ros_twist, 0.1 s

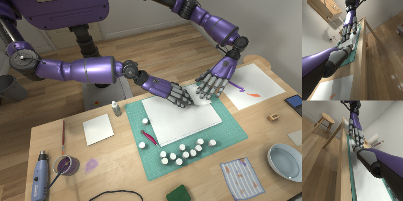R 746 405 718, 21 9 -97, 40 90 17, 52, tips 97 182 130, 46 251 170, 8 268 178, -31 254 171, -69 210 155. L 746 786 698, 19 -16 -97, -41 88 -22, 53, tips 98 -182 130, 47 -253 168, 6 -269 176, -31 -254 170, -69 -214 149. Camera 1175 149 1507, -50 19 -84, 35 93 1

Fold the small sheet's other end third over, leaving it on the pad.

right_twist: {linear: {x: 0.004, y: -0.124, z: 0.012}, angular: {x: 0.00, y: 0.00, z: 0.00}}
right_gripper: {position: 0.052}
right_thumb: {thumb_x: 0.000, thumb_y: 0.000, thumb_z: 0.000}
right_index: {index_x: 0.000, index_y: 0.000, index_z: 0.000}
right_middle: {middle_x: 0.000, middle_y: 0.000, middle_z: 0.000}
right_ring: {ring_x: 0.000, ring_y: 0.000, ring_z: 0.000}
right_little: {little_x: 0.000, little_y: 0.000, little_z: 0.000}
left_twist: {linear: {x: 0.001, y: -0.121, z: -0.003}, angular: {x: 0.00, y: 0.00, z: 0.00}}
left_gripper: {position: 0.050}
left_thumb: {thumb_x: 0.000, thumb_y: 0.000, thumb_z: 0.000}
left_index: {index_x: 0.000, index_y: 0.000, index_z: 0.000}
left_middle: {middle_x: 0.000, middle_y: 0.000, middle_z: 0.000}
left_ring: {ring_x: 0.000, ring_y: 0.000, ring_z: 0.000}
left_little: {little_x: 0.000, little_y: 0.000, little_z: 0.000}
